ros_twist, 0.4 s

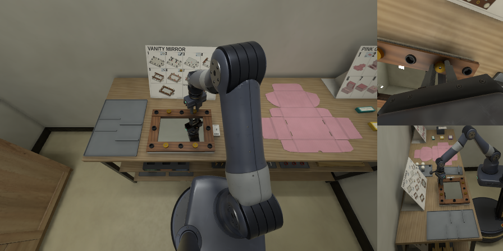R 515 235 859, 0 1 -100, 66 -75 -1, 25. Base. Camera 9 168 1515, 52 10 -85, 20 -98 0

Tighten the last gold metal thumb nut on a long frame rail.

twist: {linear: {x: 0.001, y: -0.002, z: 0.000}, angular: {x: 0.00, y: -0.01, z: 0.51}}
gripper: {position: 0.039}
cmd_vel: {linear: {x: 0.000, y: 0.000}, angular: {z: 0.000}}
